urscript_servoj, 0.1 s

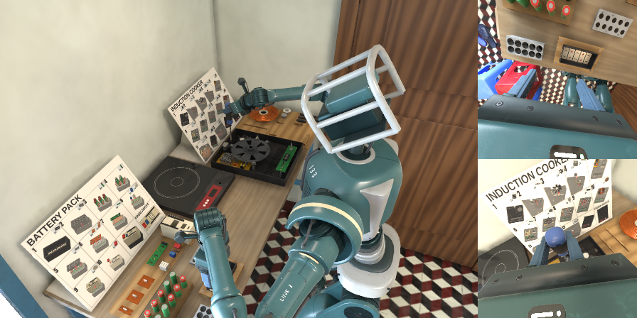R joints 80 65 -75 108 -142 71 68, 591 -371 1039, 77 -27 -57, -34 -94 -1, 32. L joints 64 81 -55 134 -86 99 52, 312 312 970, 0 -1 -100, 1 -100 1, 80. Torso joints 372. Base. Camera -23 805 1856, 34 -69 -64, -91 -41 -4
servoj([1.3940, 1.1365, -1.3175, 1.8904, -2.4791, 1.2414, 1.1939]) # right
rq_move(180) # right
servoj([1.1108, 1.4169, -0.9587, 2.3314, -1.5079, 1.7260, 0.9062]) # left
rq_move(70) # left
set_torso([0.372])
set_base([0.000, 0.000, 0.0000])

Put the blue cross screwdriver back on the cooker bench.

servoj([1.3788, 1.2490, -1.3002, 1.8569, -2.2474, 0.9224, 0.8289]) # right
rq_move(255) # right
